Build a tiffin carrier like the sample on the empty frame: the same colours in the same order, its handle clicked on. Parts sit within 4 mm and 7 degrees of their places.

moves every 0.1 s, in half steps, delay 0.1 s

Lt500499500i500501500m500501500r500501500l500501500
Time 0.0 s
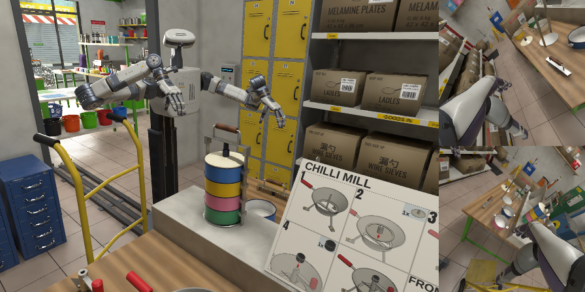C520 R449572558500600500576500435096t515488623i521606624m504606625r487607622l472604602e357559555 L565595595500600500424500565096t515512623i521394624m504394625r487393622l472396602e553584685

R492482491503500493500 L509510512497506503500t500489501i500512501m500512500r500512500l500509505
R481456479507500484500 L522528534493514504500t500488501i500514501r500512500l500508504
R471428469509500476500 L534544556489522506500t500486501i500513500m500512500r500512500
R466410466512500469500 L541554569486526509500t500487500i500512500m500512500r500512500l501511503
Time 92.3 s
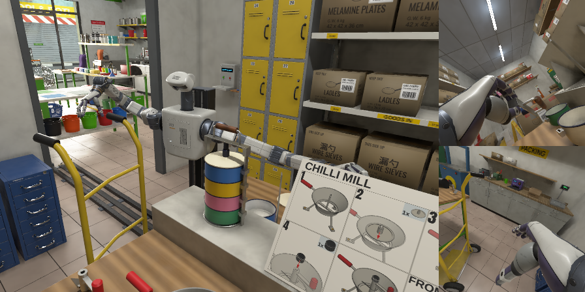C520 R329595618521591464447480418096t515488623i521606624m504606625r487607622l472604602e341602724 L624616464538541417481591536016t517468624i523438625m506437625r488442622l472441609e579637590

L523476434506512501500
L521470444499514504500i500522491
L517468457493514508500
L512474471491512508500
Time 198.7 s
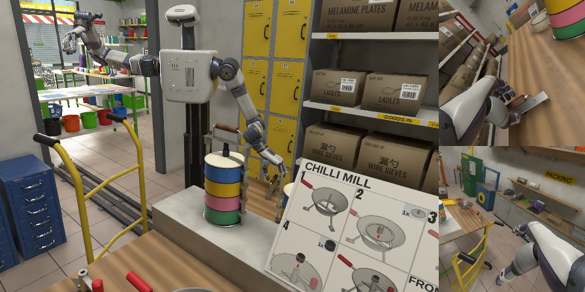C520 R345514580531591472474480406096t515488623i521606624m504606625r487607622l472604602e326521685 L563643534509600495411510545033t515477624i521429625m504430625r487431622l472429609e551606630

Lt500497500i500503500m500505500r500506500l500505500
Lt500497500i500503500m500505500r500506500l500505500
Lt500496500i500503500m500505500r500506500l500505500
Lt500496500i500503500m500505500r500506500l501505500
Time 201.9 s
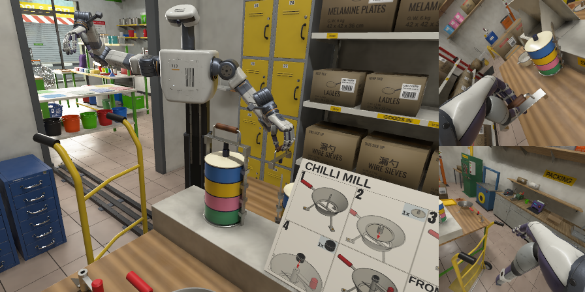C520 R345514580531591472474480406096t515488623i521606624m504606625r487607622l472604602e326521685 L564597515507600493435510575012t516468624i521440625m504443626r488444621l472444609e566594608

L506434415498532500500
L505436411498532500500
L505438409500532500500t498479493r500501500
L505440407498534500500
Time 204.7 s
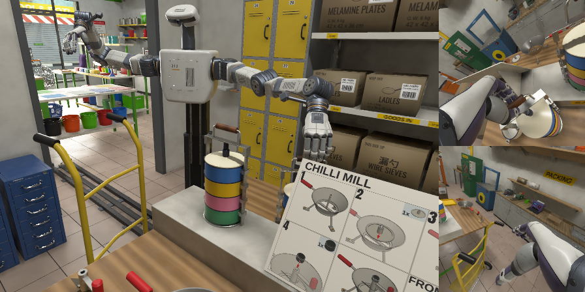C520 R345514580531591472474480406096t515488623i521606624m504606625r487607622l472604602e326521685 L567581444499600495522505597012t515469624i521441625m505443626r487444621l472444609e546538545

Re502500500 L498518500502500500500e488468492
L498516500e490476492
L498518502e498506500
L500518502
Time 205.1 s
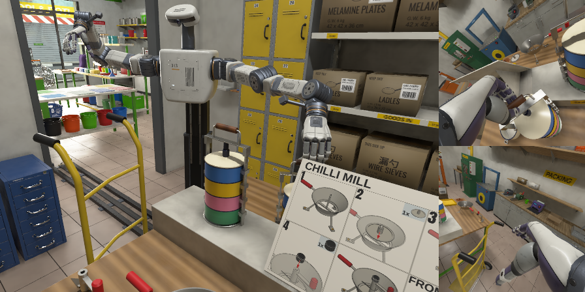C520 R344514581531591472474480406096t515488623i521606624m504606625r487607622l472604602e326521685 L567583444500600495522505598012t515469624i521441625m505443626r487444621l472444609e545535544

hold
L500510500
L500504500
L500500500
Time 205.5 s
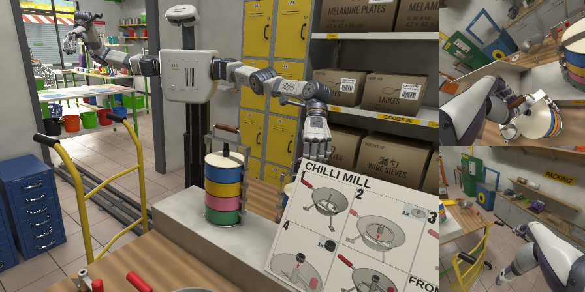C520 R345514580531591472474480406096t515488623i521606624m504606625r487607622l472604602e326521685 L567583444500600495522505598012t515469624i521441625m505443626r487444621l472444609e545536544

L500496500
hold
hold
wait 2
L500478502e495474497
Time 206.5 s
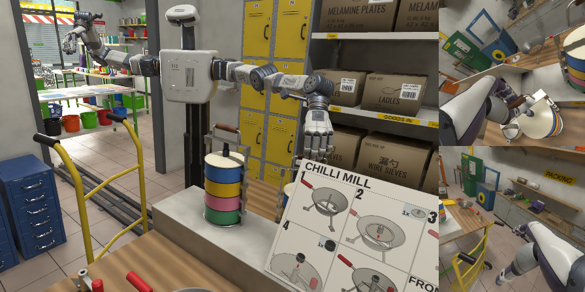C520 R345514580531591472474480406096t515488623i521606624m504606625r487607622l472604602e325521685 L567576444499600496522504598012t515469624i521441625m505443626r487444621l472444609e545531544

hold
hold
hold
hold
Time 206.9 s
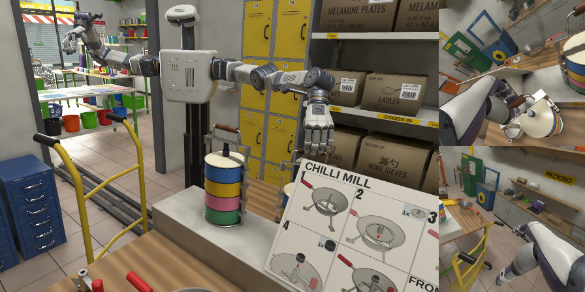C520 R345514580531591472474480406096t515488623i521606624m504606625r487607622l472604602e325521685 L567574444499600496522504598012t515469624i521441625m505443626r487444621l472444609e546532544

hold
L498506500500500498500
L498516498
L500524498500498498500
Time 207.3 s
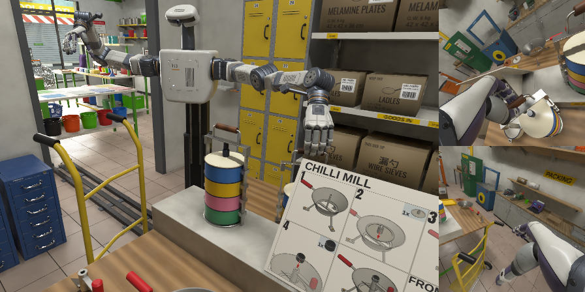C520 R345514580531591472474480406096t515488623i521606624m504606625r487607622l472604602e325521685 L567574444500600496522504598012t515469624i521441625m505443626r487444621l472444609e546533544

L500522498
L500520502t500478492r500501500
L500518502
L500518502
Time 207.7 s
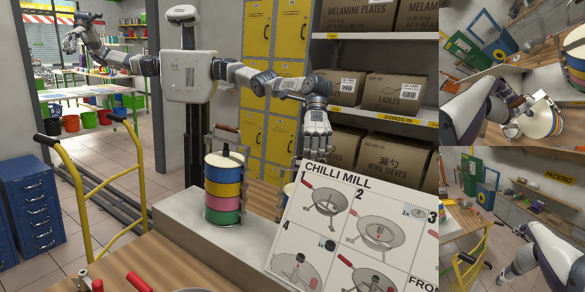C520 R345514580531591472474480406096t515488623i521606624m504606625r487607622l472604602e325521685 L567579443501600496521504598012t515469624i521441625m505443626r487444621l472444609e546539545

L500520500
L500520498
L500520500
L500514500
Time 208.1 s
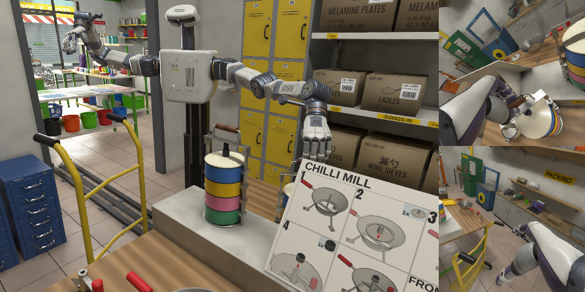C520 R345514580531591472474480406096t515488623i521606624m504606625r487607622l472604602e325521685 L567583444500600495521505598012t515469624i521441625m505443626r487443622l472444609e546540545

L500512500
L500506500
L500500500
L500496500
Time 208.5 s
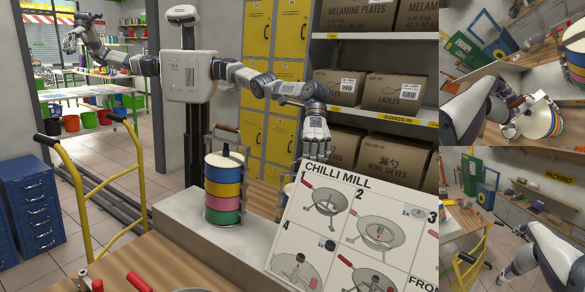C520 R345514580531591472474480406096t515488623i521606624m504606625r487607622l472604602e325521685 L567583444501600495521505598012t515469624i521441625m505443626r487443622l472444609e546541545

L500492500
hold
L500492500
hold
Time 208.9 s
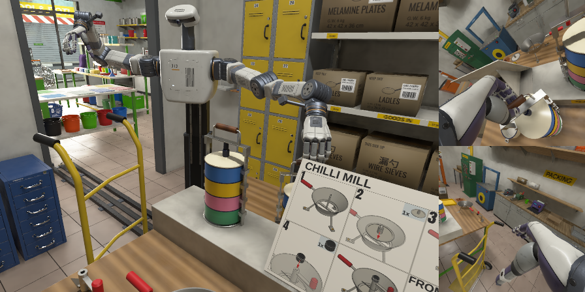C520 R345514580531591472474480406096t515488623i521606624m504606625r487607622l472604602e325521685 L567583444500600496521504598012t515469624i521441625m505443626r487443622l472444609e546540545

hold
L498498502
hold
hold
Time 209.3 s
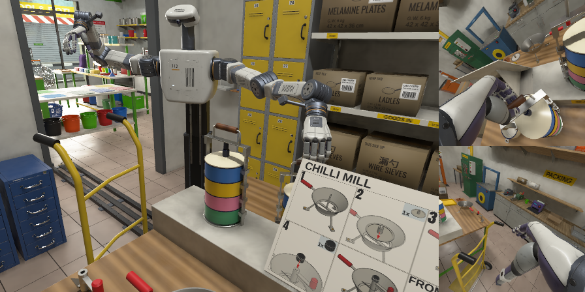C520 R345514580531591472474480406096t515488623i521606624m504606625r487607622l472604602e325521685 L567583444501600495521504598012t515469624i521441625m505443626r487443622l472444609e547541545

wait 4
Lt500479493i500508497m500513493
Lt500480493m500512494
Lt500490497i500504499m500506497r500501500
Lt500501500i499500500m500499500r500499500
Lt500502500i500498500m500498500r500497500l500497500
Lt500504500i500496500m500496500r500496500l500495500
Lt500510500i500488500m500485499r500485500l500484500
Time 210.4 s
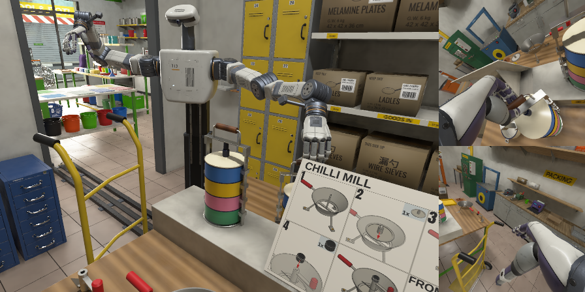C520 R345514580531591472474480406096t515488623i521606624m504606625r487607622l472604602e325521685 L567583444500600495521504598018t515472624i521438625m505440626r487441622l472441609e547541545

Lt500521500i500476500m500480499r500480500l499476501
Lt500517499i500481500m500485499r501483500l500481501
Lt500510500m499488500r500488500l501486499
Li500498500r500492500
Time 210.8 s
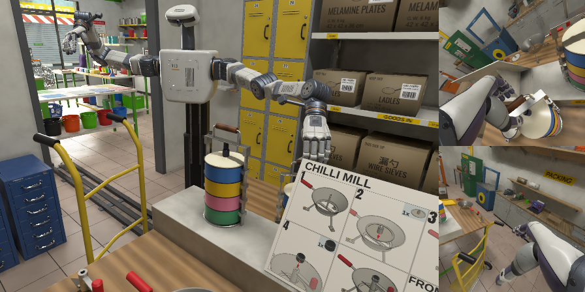C520 R345514580531591472474480406096t515488623i521606624m504606625r487607622l472604602e325521685 L567583444500600495521504598056t515489624i521417625m505421625r488421622l472418610e547541545

L500502500
hold
hold
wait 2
L500478500
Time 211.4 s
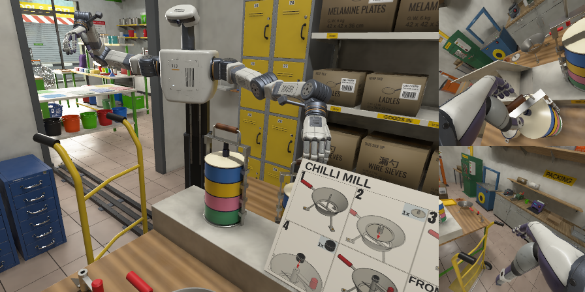C520 R345514580531591472474480406096t515488623i521606624m504606625r487607622l472604602e325521685 L567583444501600495521504598060t515491625i521416625m504416626r487415622l473413609e546541545

L500446500
L504426509
L506428527
L510442549
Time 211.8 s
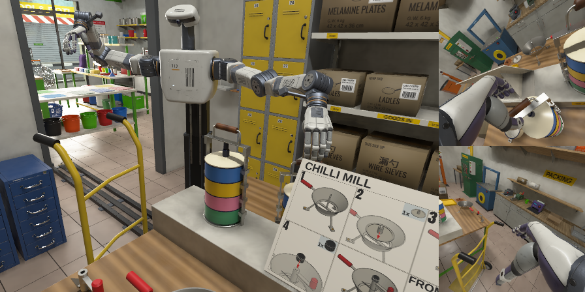C520 R344514580531591472474480406096t515488623i521606624m504606625r487607622l472604602e325521685 L567572445501600495521505598060t515491625i521416625m504416626r487415622l473413609e549541547

L513456569
L512466585
L504478597
L496488603
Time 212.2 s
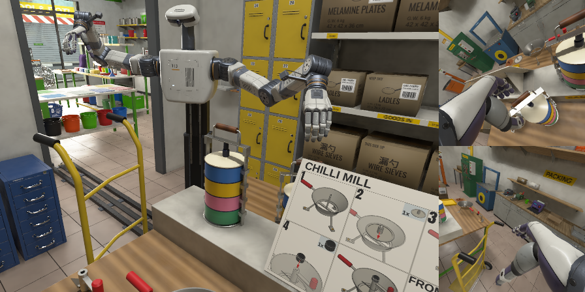C520 R345514580531591472474480406096t515488623i521606624m504606625r487607622l472604602e325521685 L569563459501600495521505598060t515491625i521416625m504416626r487415622l473413609e562555558

L489496609
L487500603
L490502588
L493502565
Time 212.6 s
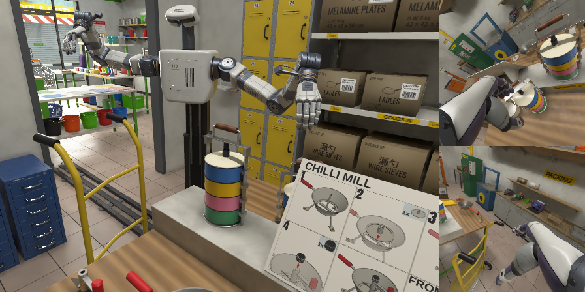C520 R345514580531591472474480406096t515488623i521606624m504606625r487607622l472604602e325521685 L567562478501600495521505598060t515491625i521416625m504416626r487415622l473413609e570563570

L495502536
hold
hold
hold
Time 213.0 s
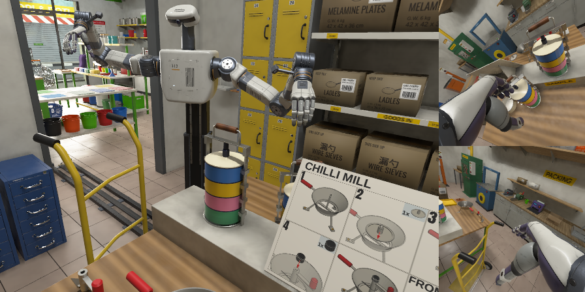C520 R345514580531591472474480406096t515488623i521606624m504606625r487607622l472604602e325521685 L566562488501600495521505598060t515491625i521416625m504416626r487415622l473413609e574566576

hold
hold
hold
hold
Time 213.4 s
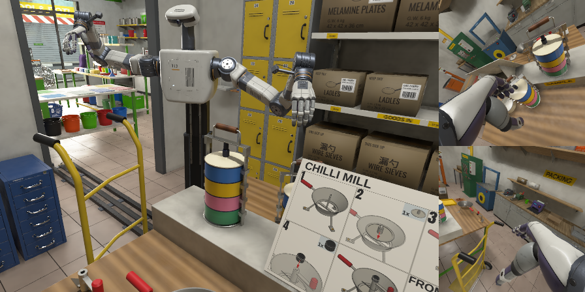C520 R345514580531591472474480406096t515488623i521606624m504606625r487607622l472604602e325521685 L567562487501600495521504598060t515491625i521416625m504416626r487415622l473413609e574566576

hold
hold
hold
hold
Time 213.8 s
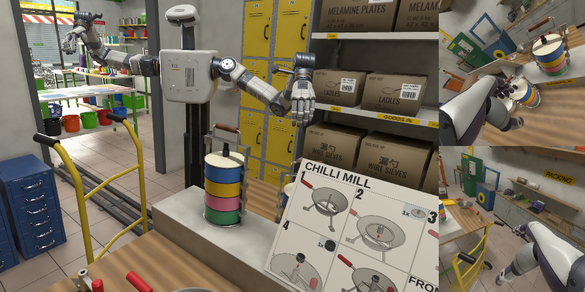C520 R345514580531591472474480406096t515488623i521606624m504606625r487607622l472604602e325521685 L566562487501600495521504598060t515491625i521416625m504416626r487415622l473413609e574566576

hold
hold
hold
hold
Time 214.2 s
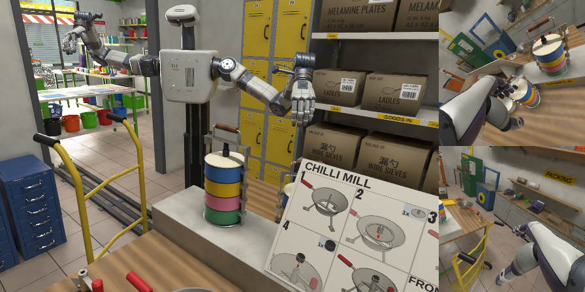C520 R345514580531591472474480406096t515488623i521606624m504606625r487607622l472604602e325521685 L567562487501600495521504598060t515491625i521416625m504416626r487415622l473413609e574566576

done
